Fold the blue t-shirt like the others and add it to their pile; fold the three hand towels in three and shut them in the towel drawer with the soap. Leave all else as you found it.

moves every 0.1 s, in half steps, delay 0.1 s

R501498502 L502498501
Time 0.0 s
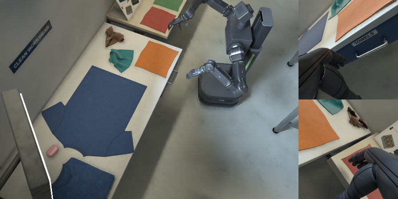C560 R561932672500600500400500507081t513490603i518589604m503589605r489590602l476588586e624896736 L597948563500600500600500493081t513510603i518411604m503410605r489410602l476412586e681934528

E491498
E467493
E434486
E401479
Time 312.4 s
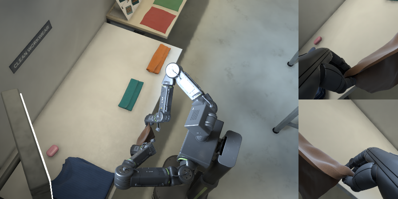C560 R510927446505600498408506538000t512539602i522545606m504542604r490538602l477541592e546840499 L490928398505600498592495462001t514466603i517451606m504453605r489458602l477457592e478840336

hold
hold
hold
hold
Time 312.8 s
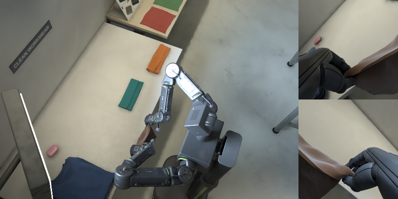C560 R510928446505600498408505538000t512539602i522545606m504542604r490538602l477541592e546841499 L490928398505600498592495462001t514466603i517451606m504453605r489458602l477457592e478840336

hold
hold
hold
hold
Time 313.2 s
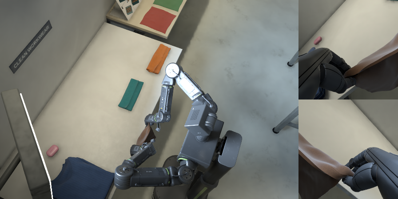C560 R510928446505600498408505538000t512539602i522545606m504542604r490538602l477541592e546841499 L490928398505600498592495462001t514466603i517451606m504453605r489458602l477457592e478840336

hold
R496504502501500502500 L498504501501500502500
R492510506502500504500 L492510501502500504500
R482520509502500506500 L483522505502500506500
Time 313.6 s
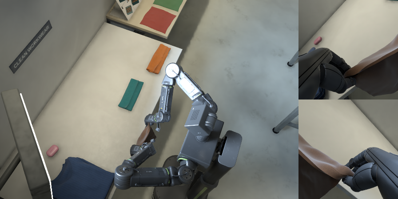C560 R509928446505600498408505538000t512539602i522545606m504542604r490538602l477541592e546841499 L490928398504600498592495462001t514466603i517451606m504453605r489458602l477457592e478840336

R473528513502500510500 L471532510504500509500
R462538518503500512500e490528496 L463540515505500511500
R454544519504500516500e483532490 L456546518507500512500
R446546522506500515500e483536490 L447544519508500514500
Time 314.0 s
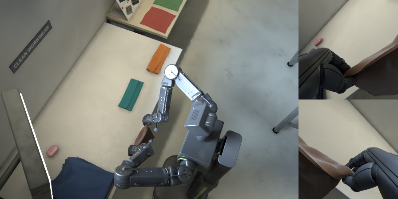C560 R504933449500600500407500538000t512539602i522545606m504542604r490538602l477541592e545844499 L485933400500600500593500462001t513466603i517451606m504453605r489458602l477457592e477844337

R444546521507500517500e490550496 L443542519509500516500e497546503
R442544522507500517500 L442540522507500517500
R440540523507500517500e493538499 L443540524507500517500e501566491
R441534524507500517500e512570508 L441536524507500517500e504576483
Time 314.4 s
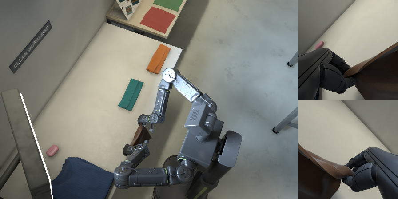C560 R495940452492600503408491538000t512539602i522545606m504542604r490538602l477541592e542851498 L475940403492600504592508462001t513466603i517450606m504453605r489458602l477457592e476851338

R439530525508500518500e520576511 L436534524508500518500e506580478
R438528528508500518500e522576511 L434530523508500518500e508566488
R437526530508500518500e507558497 L433528526508500518500
R435522531505500517500 L435522525509500516500e506542504
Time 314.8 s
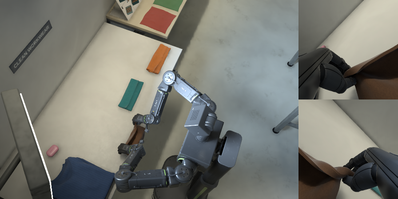C560 R485945456483598507409482537000t512539602i522545606m504542604r490538602l477541592e544861498 L465946408483598507591518463001t514465603i517450606m504453605r489458602l477457592e477862336

R430518531505500517500e498538490 L436516524509500516500e507542501
R430514529504500516500e497540488 L435512525508500514500
R430512531505500513500 L433510526505500513500
R430508531505500511500 L427508528505500511500
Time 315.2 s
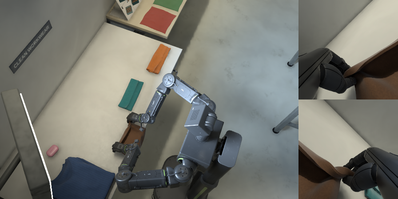C560 R473948461475596510411474536000t512539602i522545606m504542604r490538602l477541592e544867497 L454949412476597511589526463001t514465603i517450606m504453605r489458602l477457592e478868337

R431506533505500511500 L425506529505500511500
R436504529504500509500 L430504524504500509500
R441502524504500509500 L439502521504500509500
R454498519 L453498517e501506528
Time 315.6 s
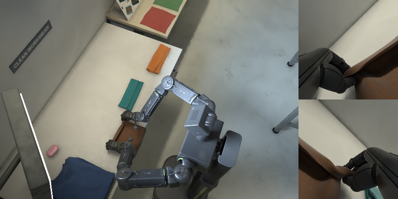C560 R462950466471595512412469536000t512539602i522545606m504542604r490538602l477541592e542871495 L443950416471595512588531464001t514465603i517450606m504453605r489458602l477457592e478871340

R467496514500500506500 L469498513502500506500
L484496509
hold
R498498501
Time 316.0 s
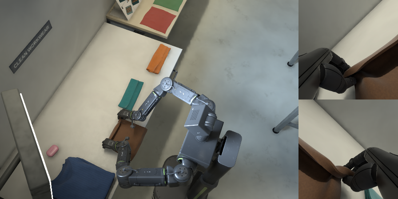C560 R457950468468594512413466535000t512539602i522545606m504542604r490538602l477541592e541872493 L437950418469594513587534464001t514465603i517450606m504453605r489458602l477457592e479872343

L500498500
hold
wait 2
B506500500
B517500500
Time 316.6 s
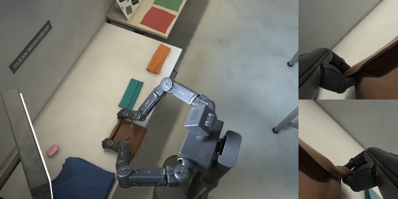C560 R457950468468594512413466535000t512539602i522545606m504542604r490538602l477541592e541873492 L437950419469594513587534464001t514465603i517450606m504453605r489458602l477457592e479872344

B528500501
B537501501
B543501501
B546500500
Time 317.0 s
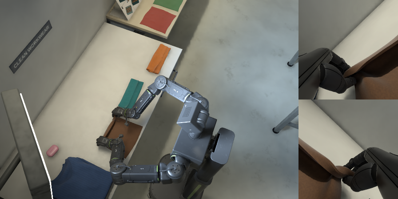C560 R444950473468594512413466535000t512539602i522545606m504542604r490538602l477541592e530873496 L425950423469594513587534464001t514465603i517450606m504453605r489458602l477457592e469872348

B546500500
B542501501
B535501501
B525500500
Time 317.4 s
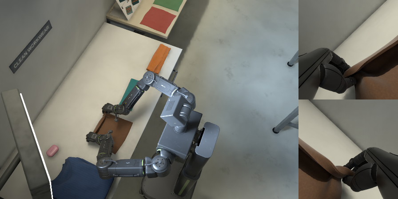C560 R426950480468594512413466535000t512539602i522545606m504542604r490538602l477541592e513873503 L407950430469594513587534464001t514465603i517450606m504453605r489458602l477457592e451872354

B514500500
hold
hold
hold
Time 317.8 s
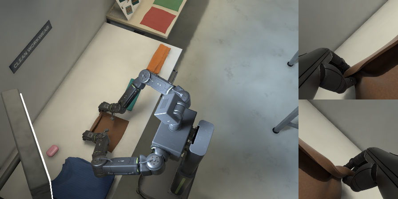C560 R422950482468594512413466535000t512539602i522545606m504542604r490538602l477541592e506872506 L403950432468594513587534464001t514465603i517450606m504453605r489458602l477457592e444871357

hold
hold
hold
hold
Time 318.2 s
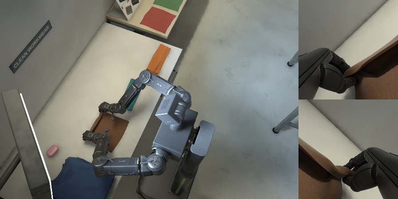C560 R422950482468594512413466535000t512539602i522545606m504542604r490538602l477541592e506873506 L402950432469594513587534464001t514465603i517450606m504453605r489458602l477457592e444872357

hold
hold
hold
hold
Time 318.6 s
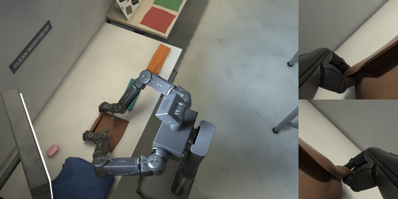C560 R422950482468594512413466535000t512539602i522545606m504542604r490538602l477541592e506873506 L403950432468594513587534464001t514465603i517450606m504453605r489458602l477457592e444872357

R502498499 L502498499
R506494498 L506494498
R509490496 L509490496
R515482494501500502500 L517482493501500502500
R522476491501502502500 L521476489
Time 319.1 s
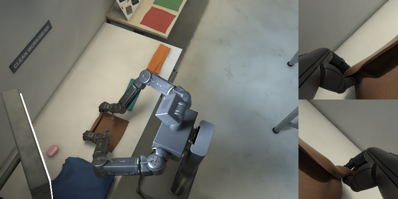C560 R422949482468594512413466535000t512539602i522545606m504542604r490538602l477541592e506872506 L403950432469594513587534464001t514465603i517450606m504453605r489458602l477457592e444871357

R531474487 L531474485502500504500
R539476484503502503500 L538476482502500504500
R548480480 L546482481502500504500
R553486476502500506500e513496512 L552486479502500506500e500496478
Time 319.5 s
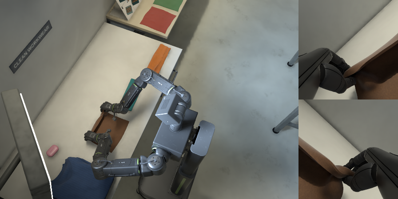C560 R426946480467593513414464536000t512539602i522545606m504542604r490538602l477541592e508871509 L407946430467593514586536465001t514465603i517450606m504453605r489458602l477457592e444870353

R554492474 L555492476e502500478
R554498474502500504500 L556496473502500504500e502502480
R550506475 L553504476e504510483
R549514478 L547512479501500502500e504514490
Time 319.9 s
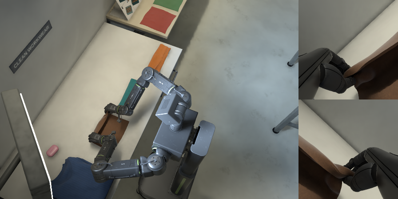C560 R434944476465592514415462535000t512539602i522545606m504542604r490538602l477541592e510871511 L415945426465592515586538465001t514465603i517450606m504453605r489458602l477457592e444870349

R544522480 L543522483
R537528480 L538528487e510532492
R528524484 L531526487e511534489
R521520487 L521518489e511532485
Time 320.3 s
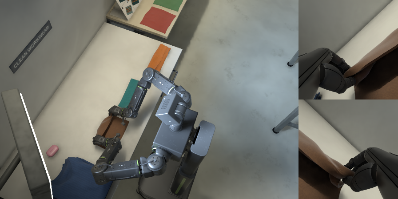C560 R441947473464592515415461535000t512539602i522545606m504542604r490538602l477541592e512873511 L422947423464592515585539465001t514465603i517450606m504453605r489458602l477457592e445873348

L512510493
L507506495
hold
hold
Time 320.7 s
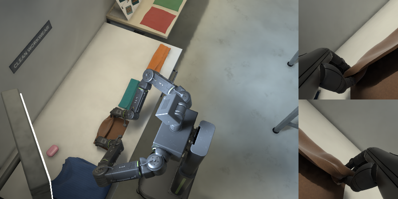C560 R443949471464592515415461535000t512539602i522545606m504542604r490538602l477541592e512875510 L425950422464592515585539465001t514465603i517450606m504453605r489458602l477457592e447876346

hold
R498500501 L500498500
R496500502 L496498502
R493502503501500502500 L494498500
R493502503 L494500500
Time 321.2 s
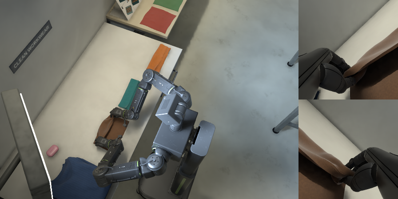C560 R443950472464592515415462535000t512539602i522545606m504542604r490538602l477541592e512876510 L424950422464592515585539465001t514465603i517450606m504453605r489458602l477457592e447877345

hold
hold
hold
hold
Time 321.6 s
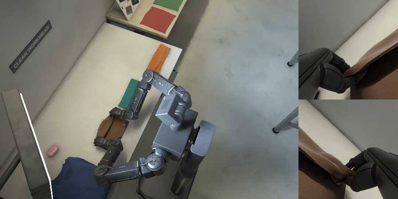C560 R442950472464592515415461535000t512539602i522545606m504542604r490538602l477541592e512876510 L423950422464592515585539465001t514465603i517450606m504453605r489458602l477457592e447877345

Rt502510496i495490496m500500499r499503501l499502501 Lt501487494i500511496m500504498r500498501l499498501
Rt501494501i496501499m499511501r498515502l497513502 Lt500502500i500499499m499493500r499487502l497491502
Rt501476503i497517500m499518502r498524502l498524501 Lt499519502i500485500m500485500r499478501l499478501
Rt501470503i499521500m500521502r500527500l501526499 Lt499525502i500481500m500483500r500476500l501475499
Rt501474501i498522499m500517500r501517499 Lt499524501i500483500m500483500r501485499
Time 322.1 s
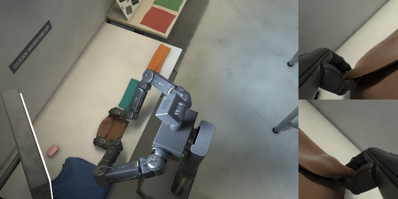C560 R442950472464592515415461535016t512527604i519554606m503555606r488556604l474558594e512876510 L423950422464592515585539465019t513474604i517442606m503443606r488442604l475442594e447877346

Rt500487500i498511499m500511499r502509498l502509498 Lt500512499i500492499m500490499r501492499l501491498
Rt500496499 Lt500504499
Lm500499500r500498499
Rr500501500l500501500
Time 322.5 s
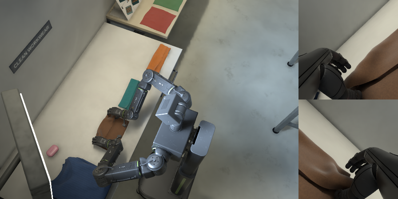C560 R442950472464592515415461535048t513509604i517570605m503569605r490570602l477571591e512876510 L423950422464592515585539465048t513491604i517430605m503430605r489430602l476429591e447877346

hold
hold
Li500501500
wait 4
R506496500 L506494498
R512490497499500498500 L510488494499500498500
R524480497498500494500 L521478487498500496500
R536472494496500491500 L528470480497500493500
R547462489495498487500 L538464478495500487500
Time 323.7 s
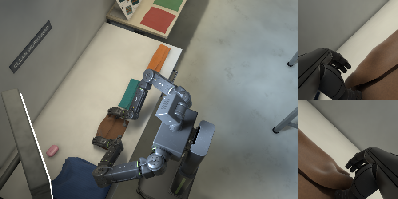C560 R443949472465592515415462535048t513509604i517570605m503570605r490570602l477572591e512875511 L424949421465593515586538465048t513491604i517431605m503430605r489430602l476429591e447876344

R552458485492498481500e514462523 L546462475493500483500e497466476
R556456479491500478500e513458521 L555462476491500478500e494462481
R559458476489500474500e509458518 L559462476488500475500
R562458472489500472500e511462517 L561462475487500473500
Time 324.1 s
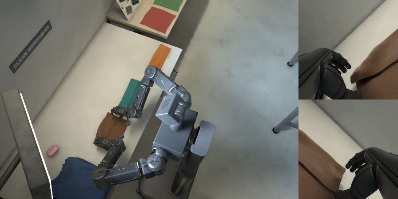C560 R451943470473596511412470536048t513509604i517570605m503570605r490570602l477572591e515870515 L431943418472595512588530464048t513491604i517431605m503430605r489430602l476429591e446871340

R562460472489500472500e510464515 L559462476489500472500
R558466472489500474500e506470509 L556464477489500474500
R552474474490500476500 L551470481490500476500
R542482481494500481500 L540478486492500481500
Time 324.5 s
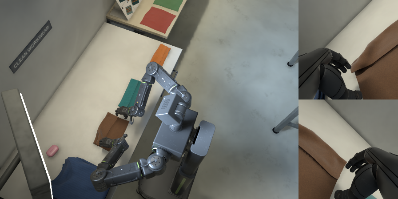C560 R461937465486599505408485538048t513509604i517570605m503570605r490570602l477572591e517865517 L441938414486599506592515463048t513491604i517431605m503430605r489430602l476429591e446866337

R530488488497500486500 L529486491495500487500
R519492492
L509496496
L506498498
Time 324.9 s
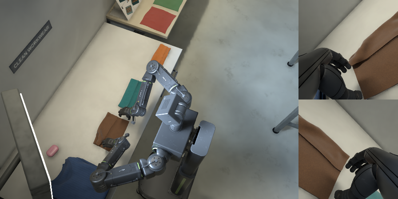C560 R466935463495600502408494538048t513509604i517570605m503570605r490570602l477572591e517862518 L446935412495600502592506462048t513491604i517431605m503430605r489430602l476429591e446863336

hold
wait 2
L499502503502500504500t500494500i500505500m500505500r500505500l501507500
L493508505503500507500
L487516510506500515500i500505500m500505500r500505500l500506500
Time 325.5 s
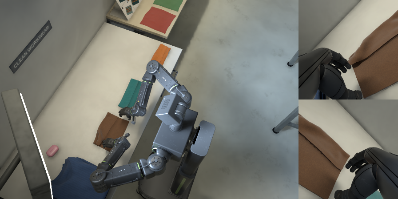C560 R467935463496600502408495538048t513509604i517570605m503570605r490570602l477572591e517862518 L446935412495600502592506462046t513490604i517432605m504431605r489431602l477430591e446863336

L477526514509500522500t500496500i500504500m500505500r500505500
L466534518513500531500t500496500i500502500m500501500
L459540521515500537500t500500501m500502500r500502500
L453544523517500541500t500497500i500502500m500502500
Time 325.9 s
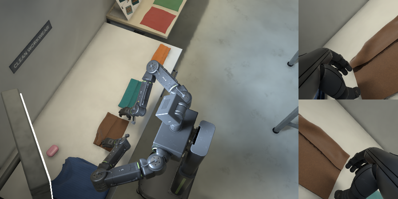C560 R467935463496600502408495538048t513509604i517570605m503570605r490570602l477572591e517862518 L443939414485599506591516463034t513484604i517438605m504437605r489437602l477436591e446868338

L451546524517502543500t501489498i500506499m500505499
L450550525517502541500t500499500i500501500m500501500e520574518
L449550527514502535500m500499500e528582510
L450542525511500528500i500497501e530576505
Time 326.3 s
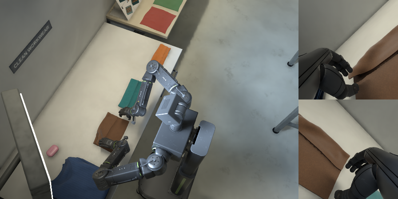C560 R467935463496600502408495538048t513509604i517570605m503570605r490570602l477572591e517862518 L434946418464592515585539465024t513477604i517441605m504440605r489438602l477436591e447877341

L451532522508500520500e526560505
L459518517
L470510512t500501500
L483502507
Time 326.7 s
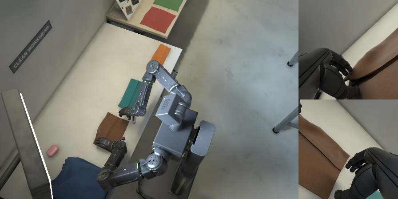C560 R467935463496600502408495538048t513509604i517570605m503570605r490570602l477572591e517862518 L426952422453586519580550467031t513482605i517438606m504439605r489438602l477436591e451887342

L493502503
hold
Lt500502500
hold
